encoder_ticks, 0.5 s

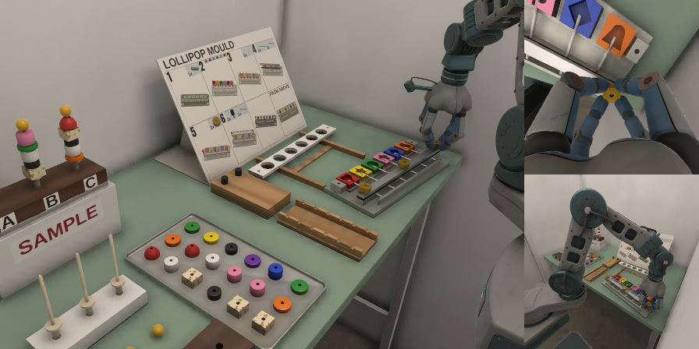R joints 38 10 18 114 0 48 64, 426 -364 910, 0 0 -100, -38 -93 0, 20, tips 0 -19 157, 19 0 157, 0 20 157, -20 0 158. Torso joints 586. Base. Camera 143 758 1434, 51 -68 -52, -79 -62 4
2484,2159,2249,3347,2046,2595,2778,20,0,-19,157,19,0,157,0,20,157,-20,0,158,586,0,0,2048

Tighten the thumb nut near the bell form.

2411,2267,2256,3334,2049,2603,3236,5,0,-11,154,8,0,152,0,10,152,-8,0,152,586,0,0,2048
